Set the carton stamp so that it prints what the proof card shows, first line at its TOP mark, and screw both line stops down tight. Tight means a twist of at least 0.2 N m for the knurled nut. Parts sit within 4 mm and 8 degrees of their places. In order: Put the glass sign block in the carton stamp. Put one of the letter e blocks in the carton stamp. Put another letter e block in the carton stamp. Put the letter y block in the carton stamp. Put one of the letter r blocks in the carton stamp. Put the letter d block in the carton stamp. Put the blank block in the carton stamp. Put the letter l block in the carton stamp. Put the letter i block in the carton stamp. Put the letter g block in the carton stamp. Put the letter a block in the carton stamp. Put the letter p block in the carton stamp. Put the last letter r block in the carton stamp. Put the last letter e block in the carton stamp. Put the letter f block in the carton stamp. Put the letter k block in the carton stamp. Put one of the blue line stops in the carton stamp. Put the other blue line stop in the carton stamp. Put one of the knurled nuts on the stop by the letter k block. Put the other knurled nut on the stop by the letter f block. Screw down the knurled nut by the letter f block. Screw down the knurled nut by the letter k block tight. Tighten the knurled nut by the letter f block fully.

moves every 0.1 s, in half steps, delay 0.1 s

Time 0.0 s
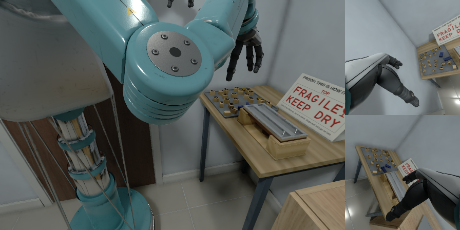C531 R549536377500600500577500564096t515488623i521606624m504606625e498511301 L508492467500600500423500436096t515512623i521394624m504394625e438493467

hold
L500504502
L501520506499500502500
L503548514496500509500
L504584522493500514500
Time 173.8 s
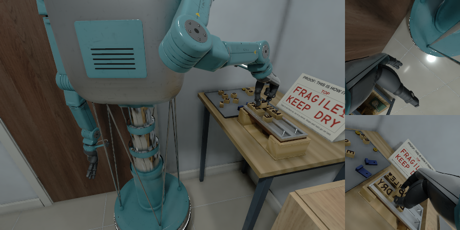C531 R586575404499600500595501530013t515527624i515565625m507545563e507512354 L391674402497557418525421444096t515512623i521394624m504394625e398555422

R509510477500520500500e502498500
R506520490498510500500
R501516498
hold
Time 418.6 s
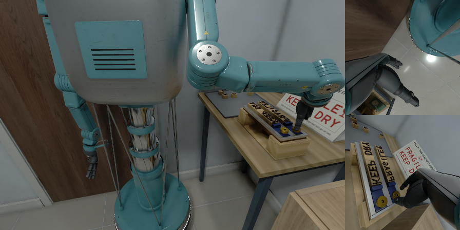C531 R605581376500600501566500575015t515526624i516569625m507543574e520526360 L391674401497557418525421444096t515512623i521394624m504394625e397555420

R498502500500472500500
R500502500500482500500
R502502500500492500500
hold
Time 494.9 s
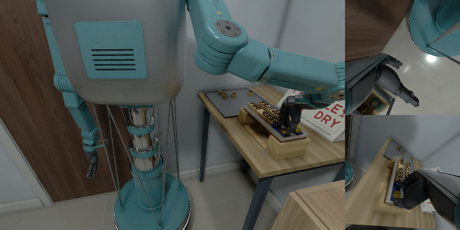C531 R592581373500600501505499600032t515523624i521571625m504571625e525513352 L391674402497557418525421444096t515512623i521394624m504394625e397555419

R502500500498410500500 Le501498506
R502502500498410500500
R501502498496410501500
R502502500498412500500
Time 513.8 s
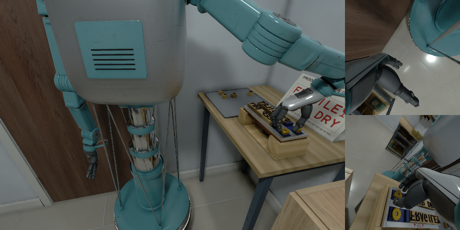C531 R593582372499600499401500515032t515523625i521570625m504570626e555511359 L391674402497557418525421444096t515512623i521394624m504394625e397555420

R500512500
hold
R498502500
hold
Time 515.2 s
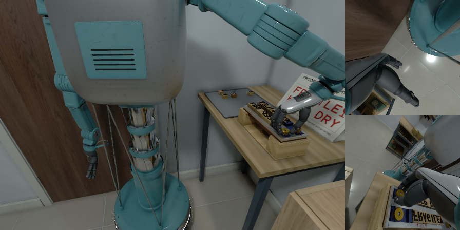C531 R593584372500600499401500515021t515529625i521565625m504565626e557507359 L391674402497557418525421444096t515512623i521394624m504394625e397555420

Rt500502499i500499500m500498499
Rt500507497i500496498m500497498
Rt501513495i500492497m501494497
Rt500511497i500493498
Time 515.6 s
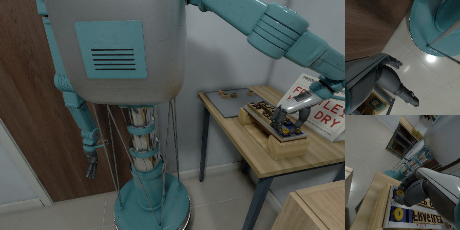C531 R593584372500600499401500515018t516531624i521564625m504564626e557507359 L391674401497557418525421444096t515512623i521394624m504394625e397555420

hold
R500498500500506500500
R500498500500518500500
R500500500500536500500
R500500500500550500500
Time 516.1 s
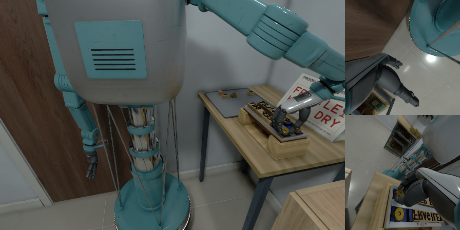C531 R593584372500600499402500521017t515531624i522563625m504564625e557508359 L391674402497557418525421444096t515512623i521394624m504394625e397555420

R498498500502560500500
R498498500502562500500
R499500502500562500500e460528496
R499500502500562500500t502511497
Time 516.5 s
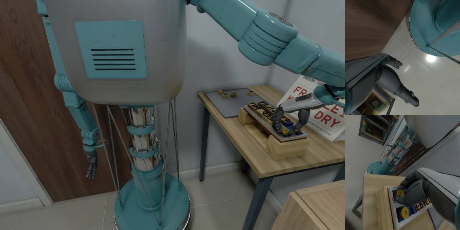C531 R593584372499600500419499558017t515531624i522563625m504564625e551511357 L391674402497557418525421444096t515512623i521394624m504394625e397555420

R499500502500562500500
R500498502500562500500i499494498m500496499
R500498500500562500500
R500500500500562498500
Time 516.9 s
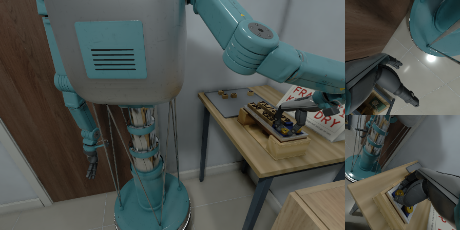C531 R593584373499600500453500588017t516531624i522563625m504564625e542515356 L391674402497557418525421444096t515512623i521394624m504394625e397555420

R500500502500562498500
R500498502500562500500
R500500500500562500500e444506498
R500500500500562500500e445494494
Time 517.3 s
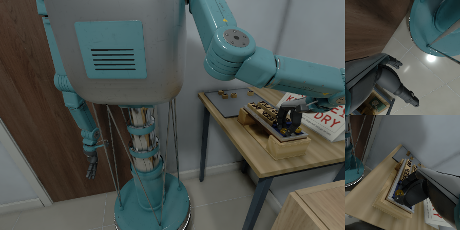C531 R592584373499600500498500600017t516531624i521563625m504564626e530518355 L391674402497557418525421444096t515512623i521394624m504394625e397555420

R500498500500562498500e447478487
R500500502501562498500
R500500502502562500500
R500500502500562500500e452486498
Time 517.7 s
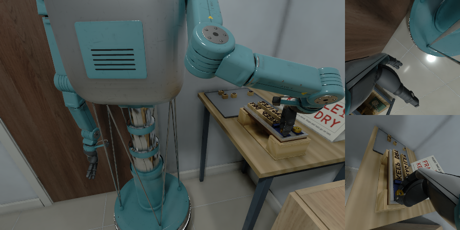C531 R592584373500600500542500591017t516531624i521563625m504563626e518516354 L391674402497557418525421444096t515512623i521394624m504394625e397555419

R500500502500554500500e466466488 Le501500504
R500498500501542498500i499493498e480464487
R500500500502526500500t502513496i499492497m500495498
R500500500500512500500t501511497i499494498m500496499
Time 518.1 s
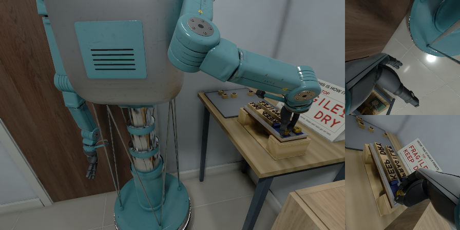C531 R592584373500600500574500568017t516531624i521563625m504563626e510511352 L391674402497557418525421444096t515512623i521394624m504394625e397555419

hold
hold
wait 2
R502500500
R502502500
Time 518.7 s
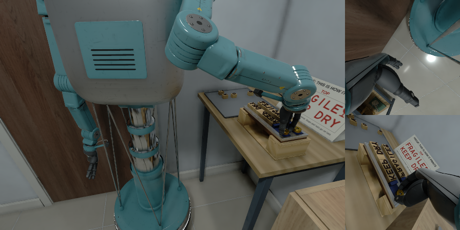C531 R592584373500600500577500564017t516531624i521563625m504563626e510510352 L391674402497557418525421444096t515512623i521394624m504394625e397555419

hold
Rt501513496i500493498m500496498
Rt501514496i500492498m500495498
Rt501516495i500491497
R502500500500506500500
R502500500500514500500i499491497
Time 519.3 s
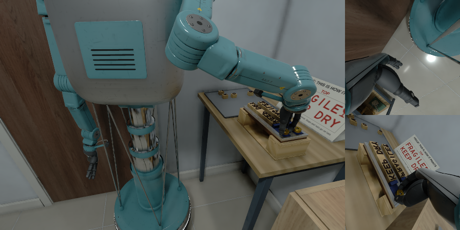C531 R592585373500600500577500564017t516531624i522563625m504563625e510510352 L391674402497557418525421444096t515512623i521394624m504394625e397555419

R502500500500524500500
R500500502500536500500
R500502502500542500500e480496503
R500502502500544500500t501513496i499493498m500496498e483500504
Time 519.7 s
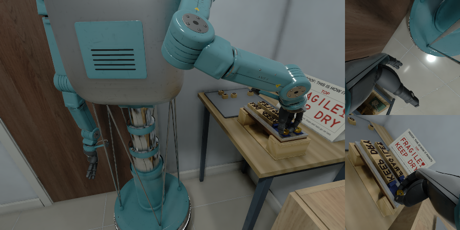C531 R593585373500600500587500549017t516531624i521563625m504563625e507510353 L391674402497557418525421444096t515512623i521394624m504394625e397555419

R502502500500544500500t501511497i499494499m500497499e482510509
R502502500500546500500e481522515 Le500500502
R502502500500540500500t501513496i499493498m501496499e484522517
R502502500500532500500t501514495i500492497e490516511 Le501498504
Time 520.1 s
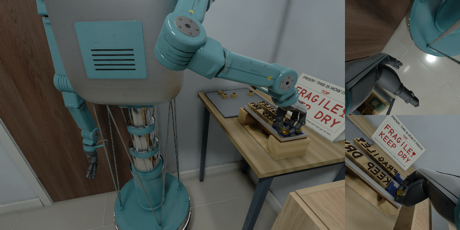C531 R593585374500600500598500519017t516531624i521563625m503563625e503511354 L391674401497557418525421444096t515512623i521394624m504394625e397555419

R502502500500520500500t501516495i500491497m501495498
hold
R501500498500502500500t502516495
hold
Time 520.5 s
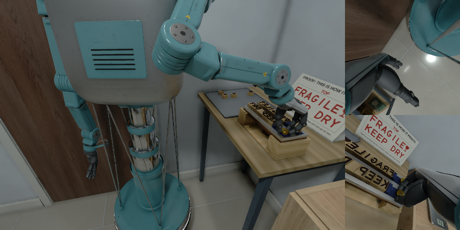C531 R593585373500600501600500503017t515531624i522562625m504563625e502514356 L391674401497557418525421444096t515512623i521394624m504394625e397555420

hold
Rt501508498i499496499m500498499
Rt499500500i500499500m500500501
R500502500t500499500i500501500m500501500
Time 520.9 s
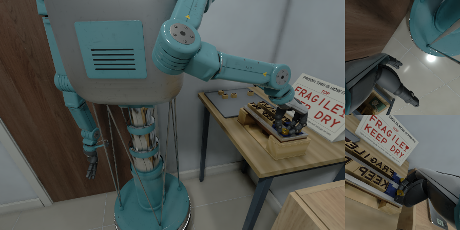C531 R593585373500600501600500503017t516531624i522562625m504563625e502514356 L391674401497557418525421444096t515512623i521394624m504394625e397555420

Rt500499500i500502500m500502500
Rt500498500i500502500m500503500
R500500500t500498500i500503500m500503500
Rt500494500i500506500m500506500
Rt500496500
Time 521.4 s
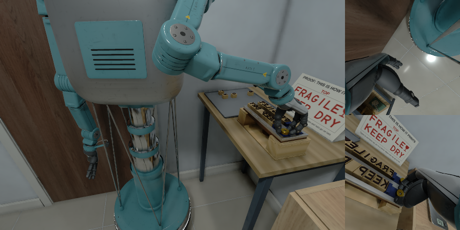C531 R593585373500600501600500503024t516527624i522566625m504566626e502514356 L391674402497557418525421444096t515512623i521394624m504394625e397555420

hold
hold
R500496500i499500500e503490495
R500488500e503480489 Le500500500
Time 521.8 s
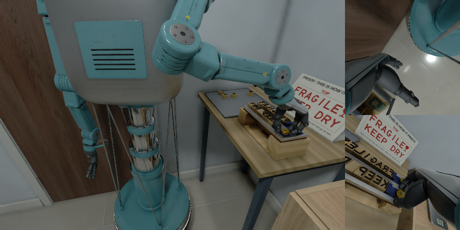C531 R593585373500600501600500503032t515524624i522570625m504571625e502514356 L391674401497557418525421444096t515512623i521394624m504394625e397555420

R500482500500490500500
R498482500500472500500e505476486
R498486499500454500500e505488495 Le500500500
R500494498500440500500e513498495
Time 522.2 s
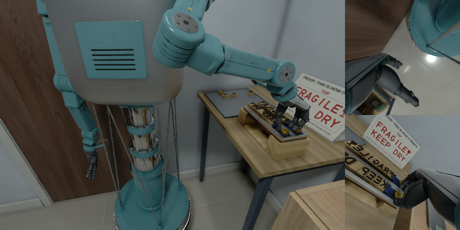C531 R593581373500600500599500517032t515524624i521570625m504571625e503509354 L391674402497557418525421444096t515512623i521394624m504394625e397555419

R501498498500430500500 Le501498504
R500500498500420500500e541500491
R500498498500414500500 Le502498510
R500500502502410500500
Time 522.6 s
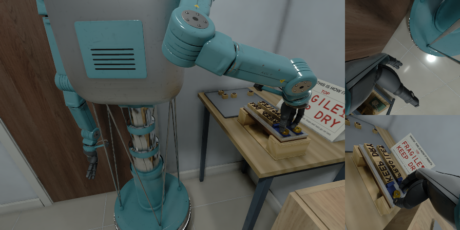C531 R592581373499600500576500565032t515524624i521570625m504571625e508508352 L391674402497557418525421444096t515512623i521394624m504394625e397555421

R502500500500410500500
R502498500500410500500e575518503
R500500500500410500500e574536516
R500500500500410500500e573546527
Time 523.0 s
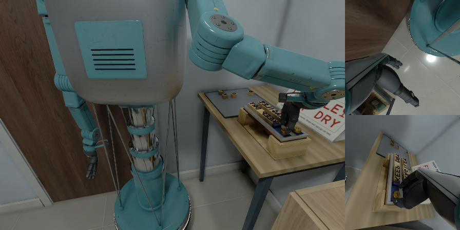C531 R593580373500600500521500598032t515524624i521570625m504571625e522510351 L391674401497557418525421444096t515512623i521394624m504394625e397555420

R501502498498410500500e577534526
R501502498498410500500
R501502498498410500500
R501500498496410501500
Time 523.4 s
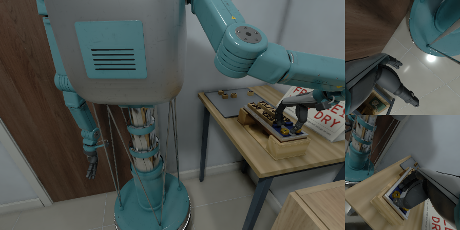C531 R593581373500600501456499590032t515524624i521570625m504571625e537516356 L391674401497557418525421444096t515512623i521394624m504394625e397555420

R502500500498414500500
R502502500498430500500
R502506500498448500500
R500512500498472500500
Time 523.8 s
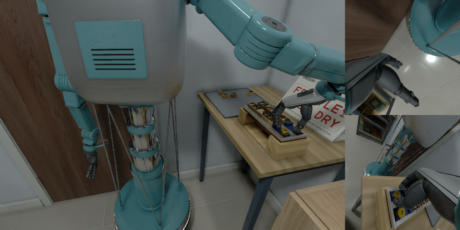C531 R593581373500600500414500552032t515524624i521570625m504571625e550512357 L391674402497557418525421444096t515512623i521394624m504394625e397555420

R500516498
R500516500500500500500
R500514500
R500510500
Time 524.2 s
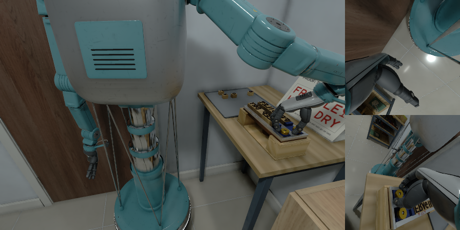C531 R593584372500600500411500545032t515524624i521570625m504571625e552513359 L391674402497557418525421444096t515512623i521394624m504394625e397555420

R500506500
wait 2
Rt500503500i500498500m500497500
R500500502t500505500i500496500m500495500
R499500502i500496500m500495500
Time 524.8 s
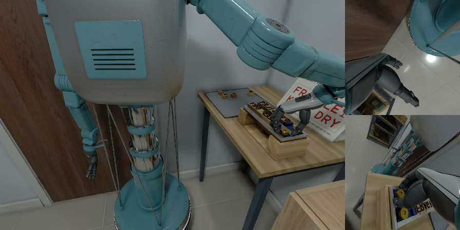C531 R593585372500600500411500545031t516524624i521570625m504570625e552513359 L391674402497557418525421444096t515512623i521394624m504394625e397555420

Rt499505500i500496500m500495500
Rt499504500i500496500m500495500
Rt500504500i500496500m500495500
Rt500499500i500498500m500497500
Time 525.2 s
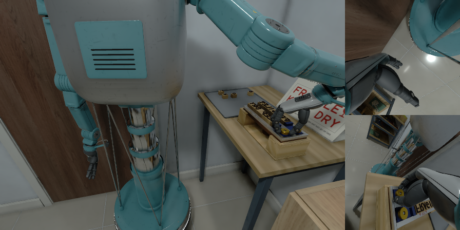C531 R593585373500600500411500545020t515529625i521565625m504564626e552513359 L391674402497557418525421444096t515512623i521394624m504394625e397555420

Rt501506498i500497499m500498499
R502502500500502500500t501512496i500494498m500497498
R502500500500512500500t501517495i500491497m500495497
R500500500500526500500
R498500500500542500500i499490497m500494498
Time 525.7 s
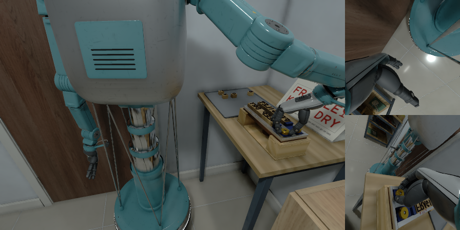C531 R593585373500600500414500550017t515531624i521564625m504563625e552514359 L391674402497557418525421444096t515512623i521394624m504394625e397555420

R499500502500556500500i499491497
R499500502500562500500
R500502502500562500500t503515495
R500502502500562498500
